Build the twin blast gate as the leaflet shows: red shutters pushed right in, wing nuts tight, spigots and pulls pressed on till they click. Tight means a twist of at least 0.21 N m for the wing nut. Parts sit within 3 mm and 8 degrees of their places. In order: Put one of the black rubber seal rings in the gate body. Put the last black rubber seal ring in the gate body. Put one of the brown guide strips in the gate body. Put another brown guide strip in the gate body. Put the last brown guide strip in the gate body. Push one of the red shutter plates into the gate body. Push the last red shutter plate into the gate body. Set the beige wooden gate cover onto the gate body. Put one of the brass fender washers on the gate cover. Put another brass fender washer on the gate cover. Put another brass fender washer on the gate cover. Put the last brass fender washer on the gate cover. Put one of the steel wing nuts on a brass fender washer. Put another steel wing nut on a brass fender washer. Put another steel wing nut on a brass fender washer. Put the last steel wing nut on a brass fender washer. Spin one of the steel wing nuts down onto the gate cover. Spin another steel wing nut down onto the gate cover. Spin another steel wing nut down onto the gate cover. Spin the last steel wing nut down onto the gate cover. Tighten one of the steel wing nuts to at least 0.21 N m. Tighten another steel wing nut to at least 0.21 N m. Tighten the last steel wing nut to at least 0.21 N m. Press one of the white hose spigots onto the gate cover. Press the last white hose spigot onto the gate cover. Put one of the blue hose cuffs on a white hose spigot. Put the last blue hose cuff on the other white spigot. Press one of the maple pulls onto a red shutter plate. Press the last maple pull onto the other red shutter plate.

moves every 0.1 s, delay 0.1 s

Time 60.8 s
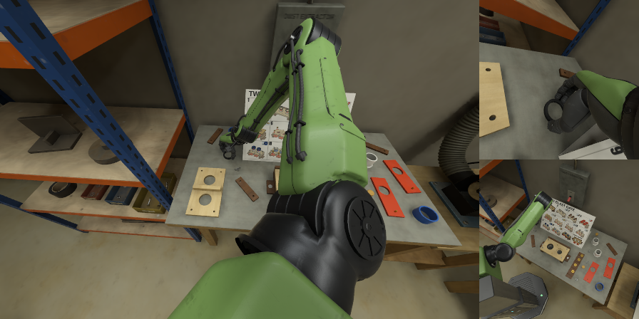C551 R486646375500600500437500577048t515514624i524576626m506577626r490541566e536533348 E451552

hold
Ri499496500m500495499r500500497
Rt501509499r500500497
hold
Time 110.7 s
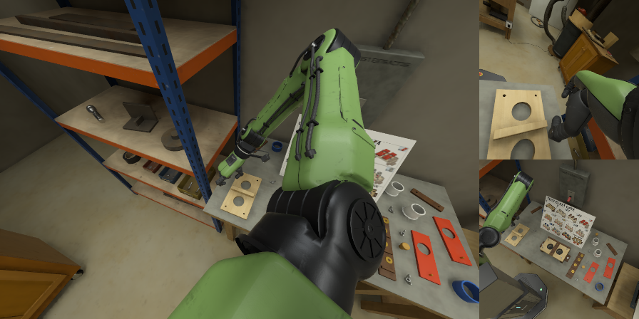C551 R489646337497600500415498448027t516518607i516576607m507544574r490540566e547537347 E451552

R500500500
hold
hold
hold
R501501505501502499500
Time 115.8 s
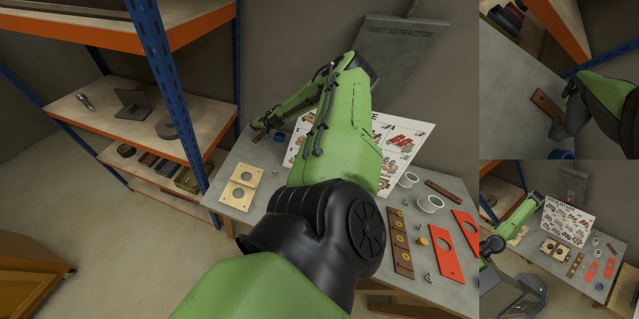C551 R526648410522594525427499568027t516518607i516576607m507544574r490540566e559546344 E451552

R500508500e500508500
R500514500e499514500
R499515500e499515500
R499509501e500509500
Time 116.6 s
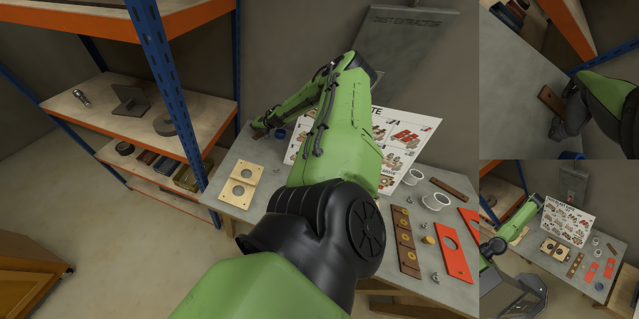C551 R526648410522594525427499568027t516518607i516576607m507544574r490540566e559546343 E451552

Rt500501500i500499500
Rt501505500i501495501
hold
Ri500495500
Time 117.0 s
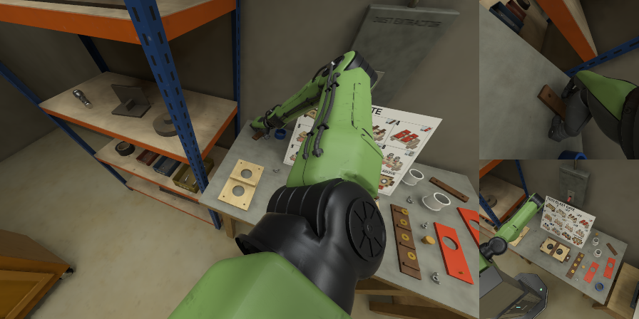C551 R526648410522594525427499568025t516519607i516575607m507544574r490540566e559546343 E451552

Rt500502500i500495500
Ri501495500
Rt499496500i501495500
Ri500495500
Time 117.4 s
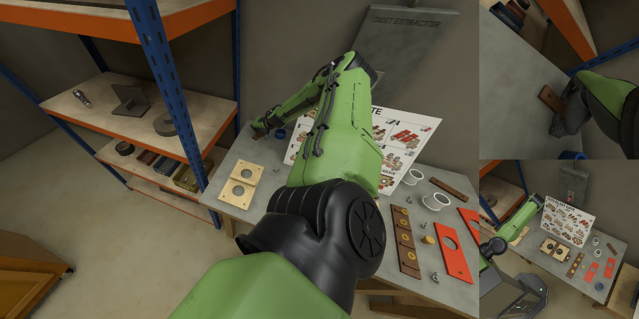C551 R526648410522594525427499568018t517523607i517568608m507544574r490540566e559546343 E451552

Ri500495500
Ri501495500
Ri501495500
Ri501495500
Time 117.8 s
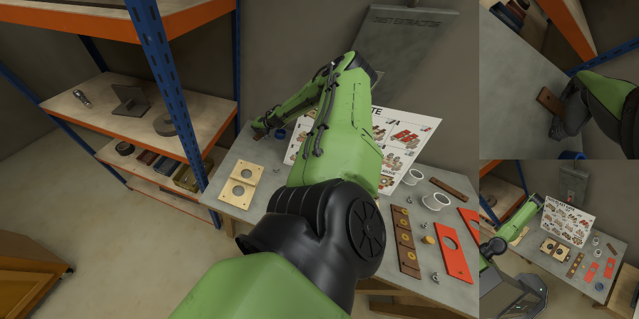C551 R526648410522594525427499568019t516519607i518562608m507544574r490540566e559546343 E451552

Rt500503499i500499499
Rt500505499i500498498m500500498r500500498
Rt500506498i500497497m500500497r500500497
Rt501505499i501494497m500500497
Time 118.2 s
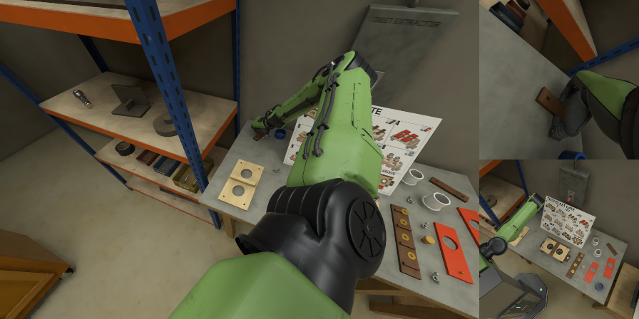C551 R526648410522594525427499568017t516520606i518561608m507544574r490540566e559546343 E451552

Rm500500497r500500497
Rt500503499m500500497r500500497
Rm500500497
Rm500500497r500500497
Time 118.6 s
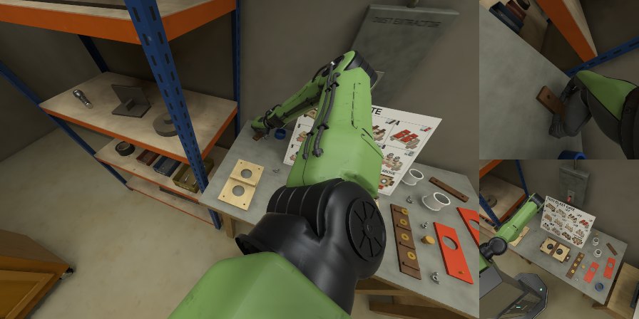C551 R526648410522594525427499568016t517522607i518563608m507544569r490540562e559546344 E451552

R500498500
R500493500m500500497r500501497e500493500
R500488500e500489500
R500490499m500500497r500501498e500490500
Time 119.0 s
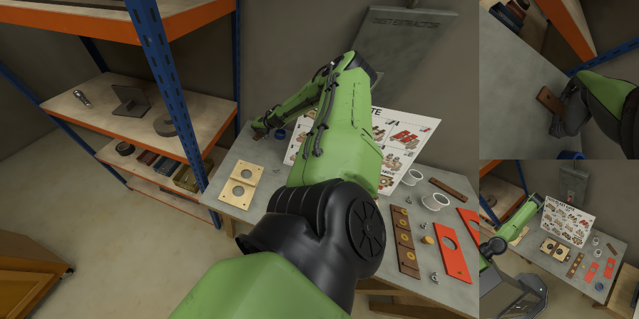C551 R526648410522594525427499568016t517522607i518562608m507544566r490540559e559546343 E451552

hold
hold
Rm500501499r500501499
hold
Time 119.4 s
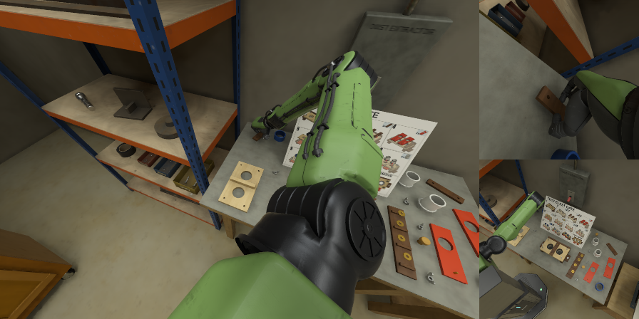C551 R526648410522594525427499568016t517522607i518562608m507544563r490541557e559546343 E451552

R499499500
R499497500
R500493500e500493500
R500485500e500486500
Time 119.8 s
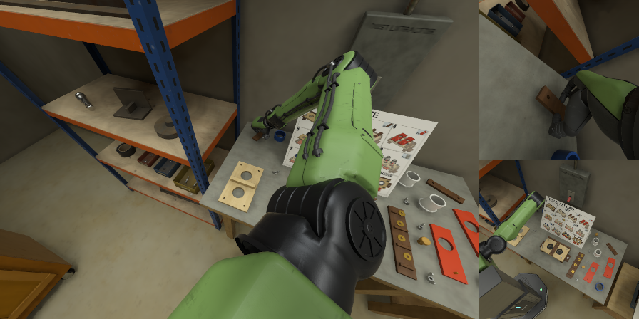C551 R526648410522594525427499568016t517522607i518562608m507545563r490542556e559546343 E451552

R500478499e502480499
R500472499e505478498
R500470499e506479497
R500472499e503479498
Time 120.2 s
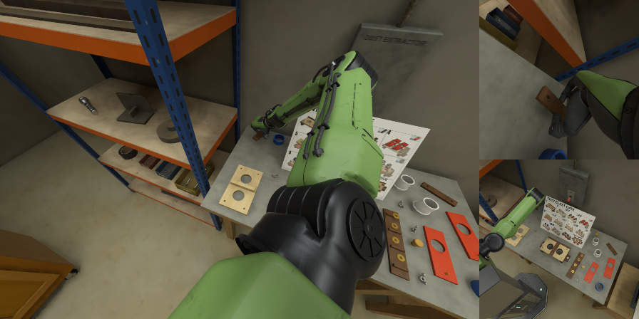C551 R526647411522594526427498568016t517522607i518562608m507545563r490542556e560546343 E451552

R500475498e501478500
R500476498e500478500
R501475498e500478500
R501477498e498477501
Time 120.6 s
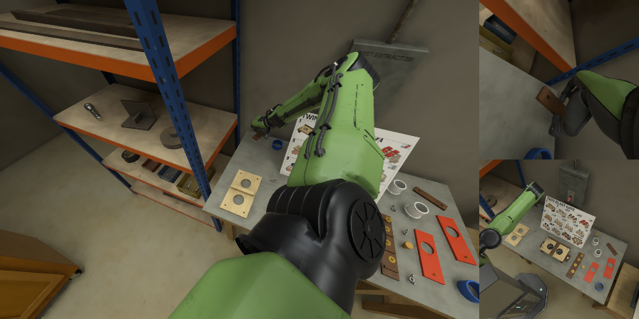C551 R526647411521594526427498568016t517522607i518562608m507545563r490542556e560546343 E451552

R501483498e495479502
R500492499
hold
hold
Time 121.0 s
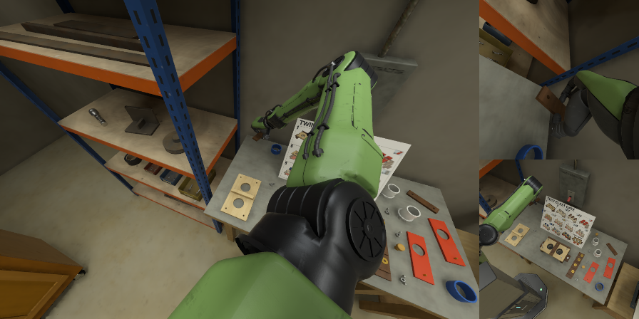C551 R526648410522594525427499568016t517522607i518562608m507545563r490542556e559546343 E451552

Rt498503498r500501500
hold
R499500499
R498502494500498499500
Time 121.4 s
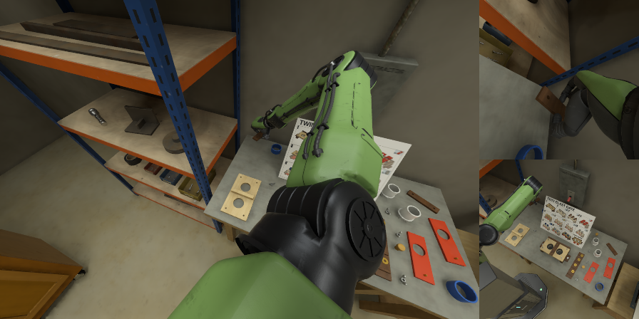C551 R526648410522594525427499568016t517522607i518563609m507545563r490543556e559546343 E451552

R495506487499495498500
R491510478498492498500
R487512470497489497500
R484512465497487497500
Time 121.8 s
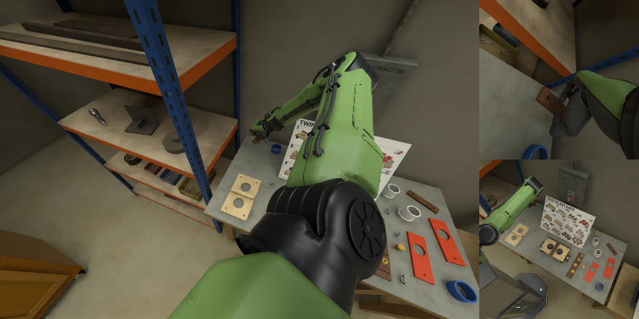C551 R524651405523594525423502563016t516523607i518563609m507545563r490543556e560546343 E451552

R482511463496486498500
R483510462496485498500
R484509463497484498500
R487506469498487499500
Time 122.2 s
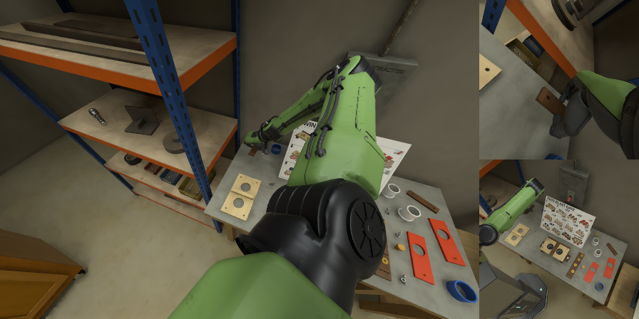C551 R517655390521594525411508546016t516523607i518563609m507545563r490543556e562548342 E451552

R493503483499493500500
R498501495499498500500
hold
hold
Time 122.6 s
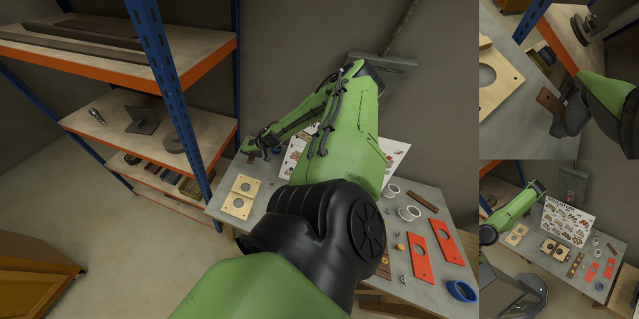C551 R513657381519595526407509534016t516523607i518563609m507545563r490543556e564549341 E451552

hold
R497500494500498500500
R494501488500495500500
R491501480499492500500
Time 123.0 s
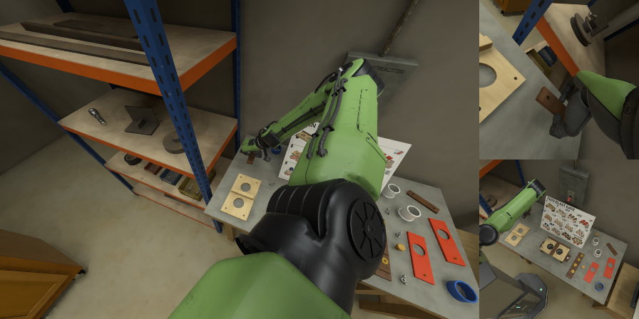C551 R513657380519595526406510533016t516523607i518563609m507545563r490543556e564549341 E451552

R488501474499489500500
R486501468499487500500
R484501464499486501500
R483499463499485502500
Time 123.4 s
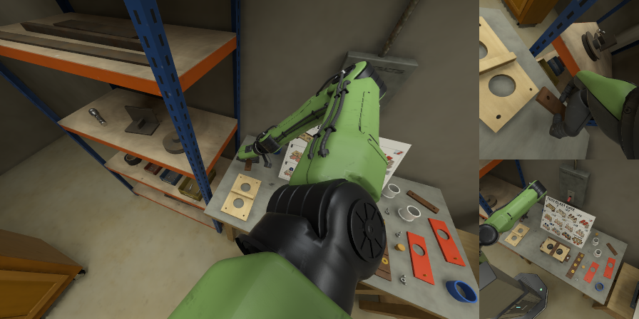C551 R508658370515595527402510519016t516523607i518563609m507545563r490543556e565550340 E451552

R484496464499485502500
R484495464500486502500
R485494464500486503500
R485493465500485503500
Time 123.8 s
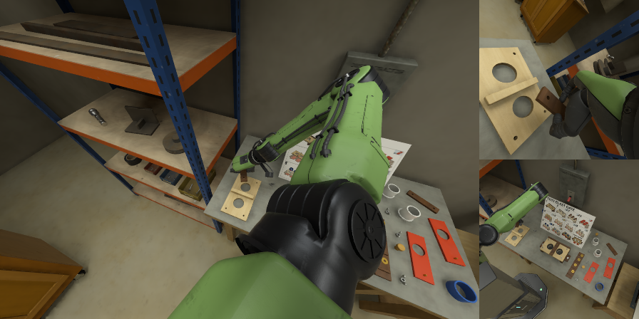C551 R502657356508595529400508500016t516523607i518563609m507545563r490543556e568552339 E451552

R486492467501485503500
R487492470501487504500
R488492473501489504500
R491492478500491503500
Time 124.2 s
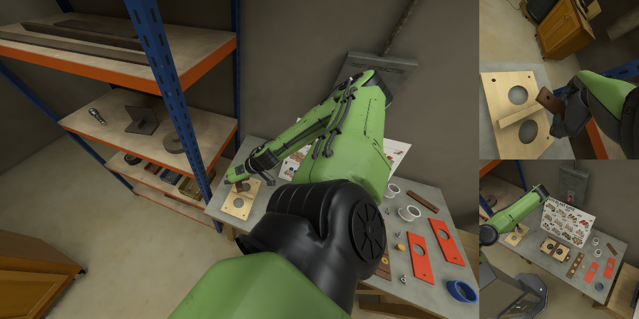C551 R495654342497595531402504479016t516523607i518563609m507545563r490543556e570553338 E451552

R494494484500494502500
R496497492500496501500
hold
hold
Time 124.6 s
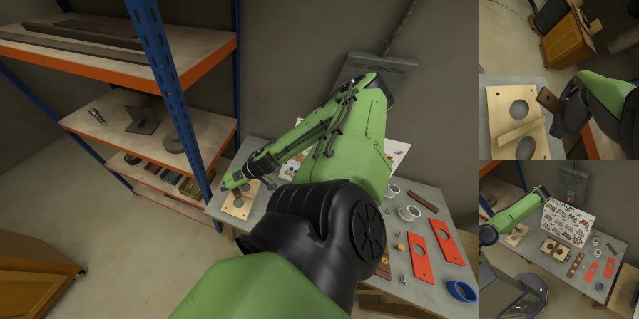C551 R491651333489595531406500467016t516523607i518563609m507545563r490543556e571554337 E451552

R500500500
hold
B500500494
B500500483
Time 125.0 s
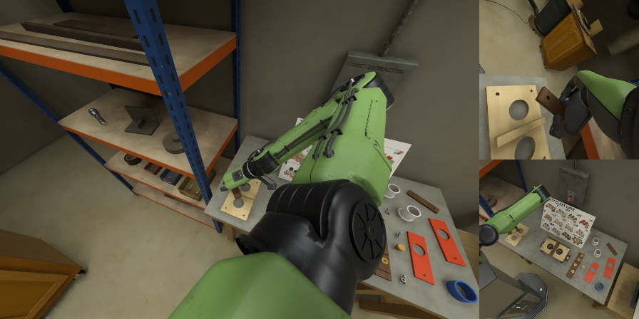C551 R491651333489595531406500466016t516523607i518563609m507545563r490543556e570554337 E451552

B500500470
R501500500 B500500458
B500500448
R501500500 B500500439
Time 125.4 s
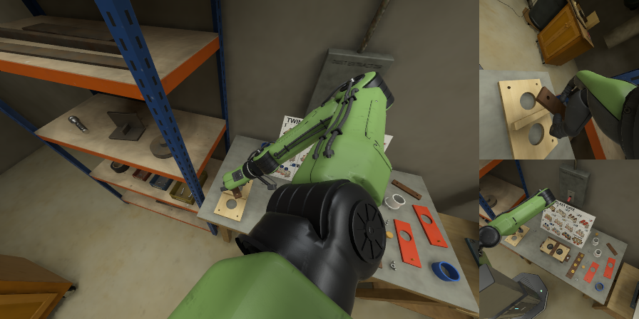C551 R491651333489595530406500467016t516523607i518563609m507545563r490543556e571554337 E451552

R501500500500501500500 B500500431
B500500426
B500500423
B500500422
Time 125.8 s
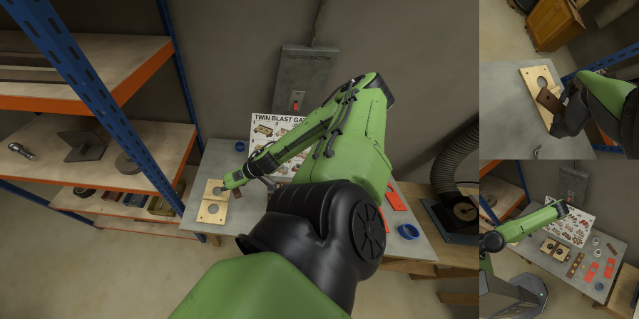C551 R491651333490595531405500467016t516523607i518563609m507545563r490543556e567554339 E451552

B500500422
B500500424
B500500429
B500500436
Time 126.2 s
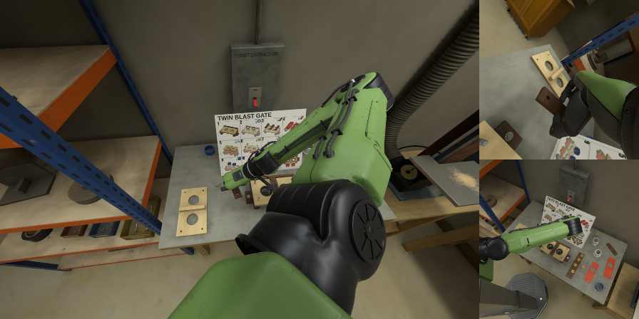C551 R491651333490595531405500467016t516523607i518563609m507545563r490543556e568554339 E451552

B500500445
B500500454
R499499499 B500500465
B500500477
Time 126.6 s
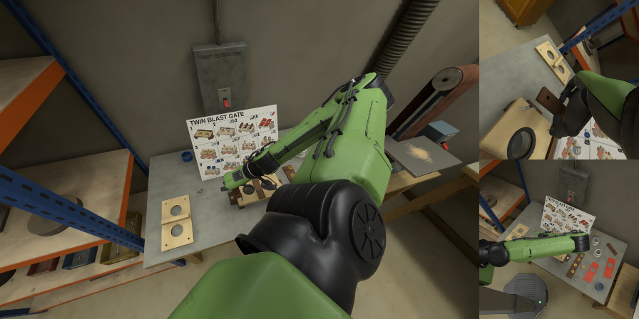C551 R491651333489595531405500467016t516523607i518563609m507545563r490543556e569554338 E451552

B500500489
hold
hold
R501502500499502501500 B500500500
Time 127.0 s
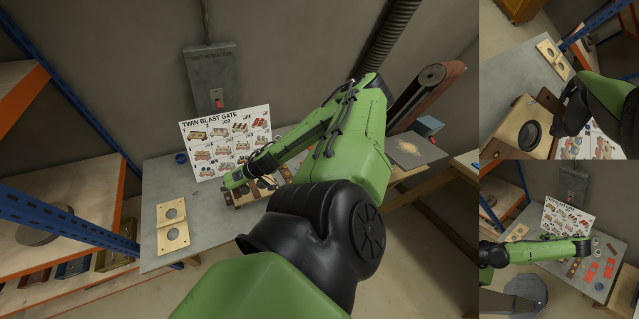C551 R491651333489595531405500467016t516523607i518563609m507545563r490543556e571554337 E451552

R504504499498504502500
hold
R501501499
hold
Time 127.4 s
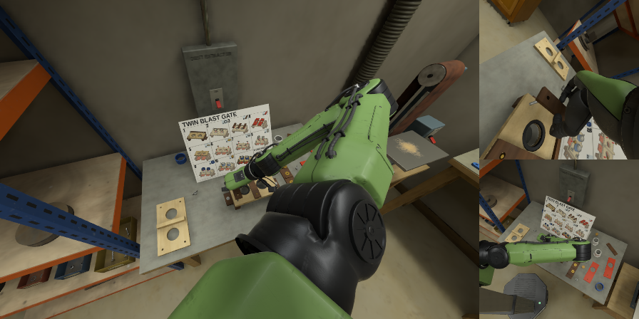C551 R492652333489595529404498471016t516523607i518563609m507545563r490543556e573556335 E451552

hold
R500500500
hold
R500504500e502505499
